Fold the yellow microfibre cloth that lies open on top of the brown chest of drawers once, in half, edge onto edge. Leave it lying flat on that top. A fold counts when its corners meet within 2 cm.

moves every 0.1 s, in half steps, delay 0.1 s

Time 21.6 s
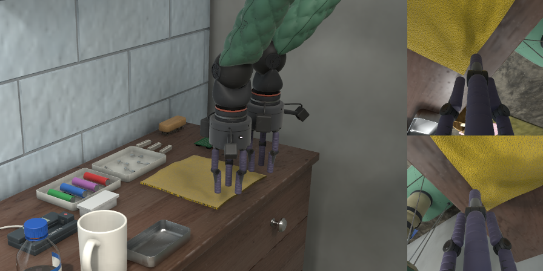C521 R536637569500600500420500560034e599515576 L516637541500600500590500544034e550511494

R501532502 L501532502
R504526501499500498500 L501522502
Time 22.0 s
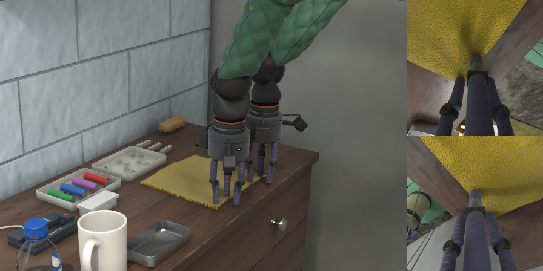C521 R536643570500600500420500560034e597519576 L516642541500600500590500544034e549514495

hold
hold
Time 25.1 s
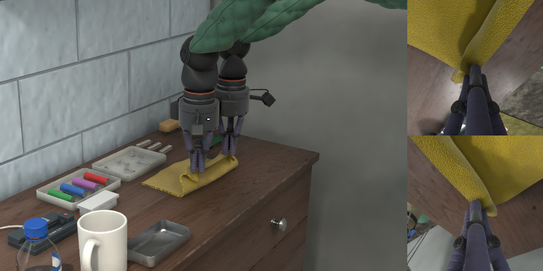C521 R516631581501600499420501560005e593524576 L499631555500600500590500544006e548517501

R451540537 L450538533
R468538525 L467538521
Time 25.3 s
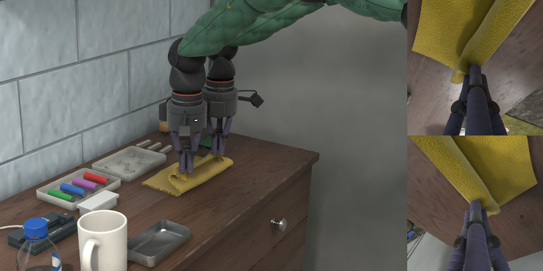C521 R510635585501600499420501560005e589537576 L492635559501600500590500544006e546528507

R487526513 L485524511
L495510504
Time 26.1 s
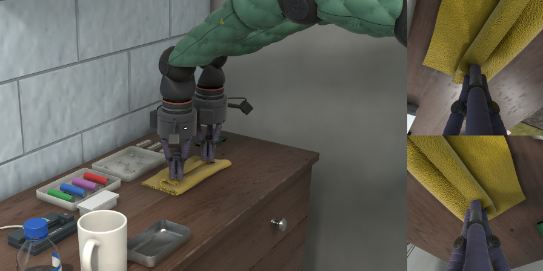C521 R506639588500600499420501560008e587546575 L488638562500600500590500544006e545534509

hold
hold
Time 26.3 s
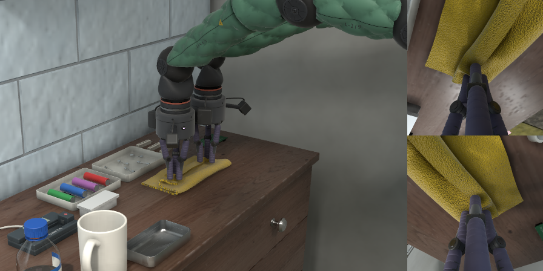C521 R505639589500600499420501560033e587546574 L488638562500600500590500544022e545534509

hold
R502496499 L501498502
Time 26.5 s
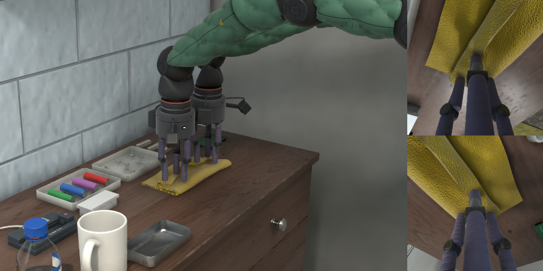C521 R505639588500600500420501560034e587546574 L488638562500600500590500544034e545534509

R496498506503500503500 L494500506503500503500
R485500513504500507500 L483500512504500507500
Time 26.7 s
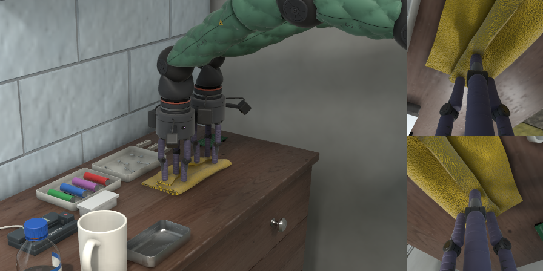C521 R505639589500600500420500560034e587547574 L488638562500600501590500544034e545535509

R477502520508500510500 L472500518508500510500
R471500526509500514500 L464500520509500514500
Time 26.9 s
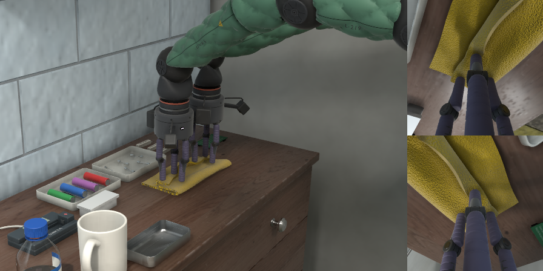C521 R504639590498600501420498560034e586547574 L486639563498600502590501544034e545535509

R468494530509500516500 L463498523509500516500
R468488530509500516500 L461488523509500516500
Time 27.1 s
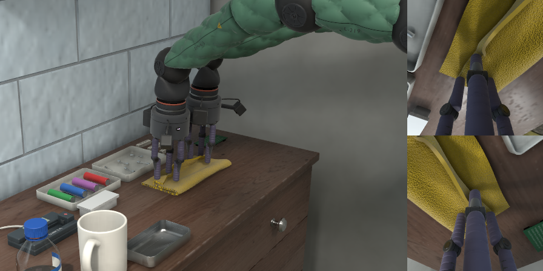C521 R500639593493600504420492559034e586550574 L482639565493600505590504544034e545537510

R472474524 L468474519
R483458518504500505521 L478458511504500505521
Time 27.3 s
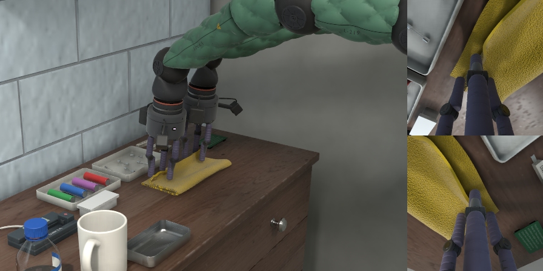C521 R497638595490599507420488559034e586552574 L479638567489599507589506544034e545538510

R509436508499500498500 L498438492499500498500
R535422499496500493540 L515424474496500493540
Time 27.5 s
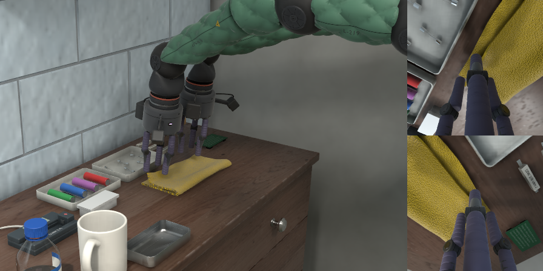C521 R496634596490599507420488559034e586551573 L477634568489599508589506544034e545536510

R563418488495500491540 L536420450492500490540
R585428478492500490540 L550428435492500488540
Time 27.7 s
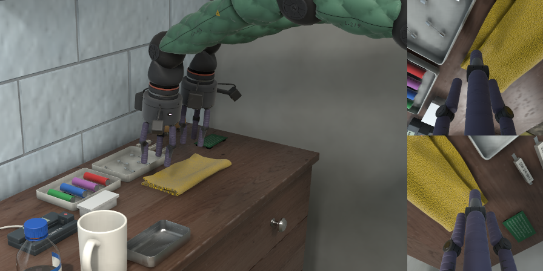C521 R500627596492600505420490559041e588540576 L479627564492599506589505544062e545530508

R602440471492500490540 L565440422492500488540
R613450467492500490540 L572450413492500490500
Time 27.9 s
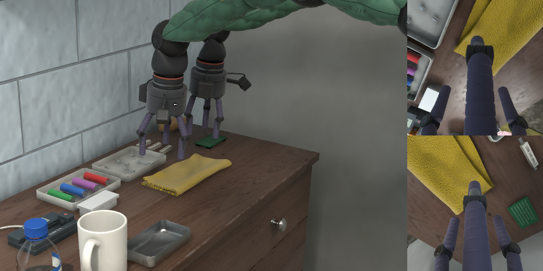C521 R505623594494600504420493559067e590534577 L483623560494600504590503544088e546526506

R609462466494500489529 L573460415493500492500
R598472470495500491500 L567470423495500491500
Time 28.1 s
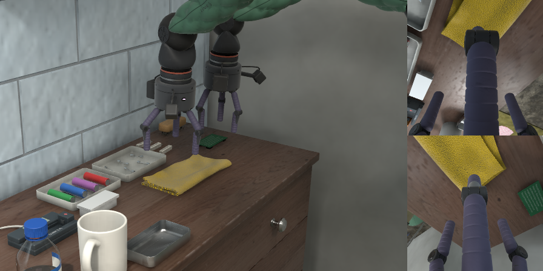C521 R517618591497600502420496560074e597518580 L490618551497600502590502544102e548513497

R568482478 L548482446
L526492470
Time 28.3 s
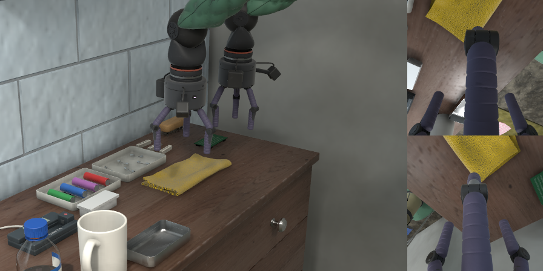C521 R523617588499600501420498560093e601512581 L495616545499600501590500544102e550508493

hold
hold
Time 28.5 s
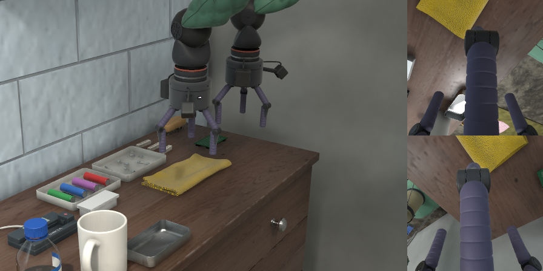C521 R525616588499600501420499560102e602511581 L496616544500600501590500544102e550508493

R504496501499500498500
R504496501
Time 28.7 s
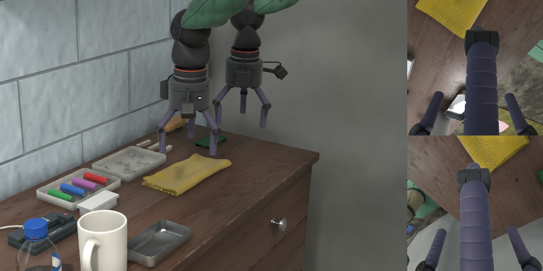C521 R525617588499600500420499560102e602511581 L496617544500600501590500544102e550508493

hold
hold
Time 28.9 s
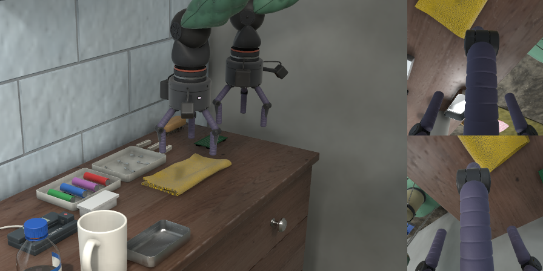C521 R525616588500600500420500560102e601511581 L496617544500600501590500544102e550508493

hold
hold
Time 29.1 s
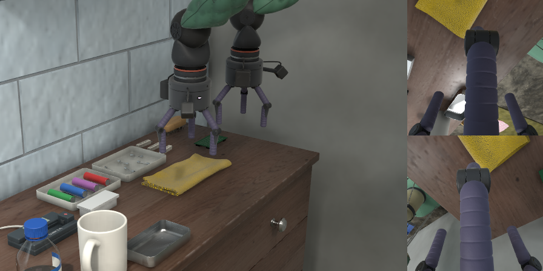C521 R525617588500600500420500560102e601511581 L496617544500600501590500544102e550508493

hold
hold
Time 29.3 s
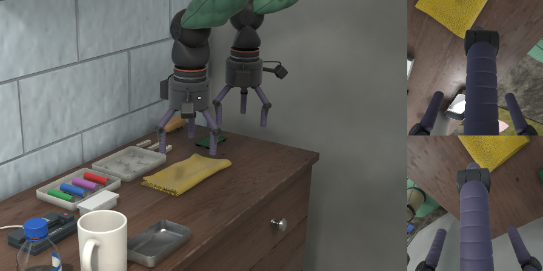C521 R525617588500600500420500560102e601511581 L496617544500600501590500544102e550508493

hold
hold
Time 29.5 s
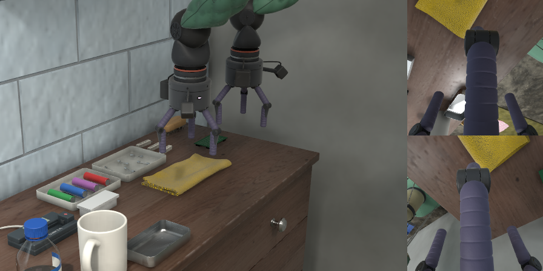C521 R525617588500600500420500560102e601511581 L496617544500600501590500544102e550508493

done
